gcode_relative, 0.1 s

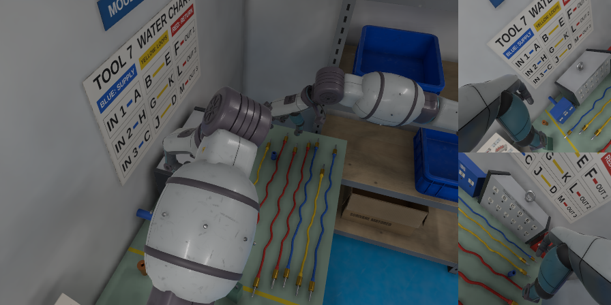R 706 -362 172, 7 -20 -98, 94 33 0, 49, tips 22 7 153, 23 98 147, 8 54 93. L 664 112 395, -2 7 -100, -100 -9 1, 49, tips 22 -7 153, 22 -98 147, 8 -55 93. Base. Camera 317 415 961, 43 -53 -73, -78 -62 0

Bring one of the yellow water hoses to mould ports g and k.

T1 G91 G1 X4.0 Y-2.8 Z-5.9 A0.0 B0.0 C0.0 S36.6
T1 M100 (thumb) 0.5 4.0 -6.1
T1 M100 (index) 0.1 -1.2 -1.1
T2 G91 G1 X-1.9 Y-5.9 Z-21.1 A0.8 B0.0 C0.7 S36.3
T2 M100 (thumb) 0.5 -4.0 -6.1
T2 M100 (index) 0.6 3.0 -1.6
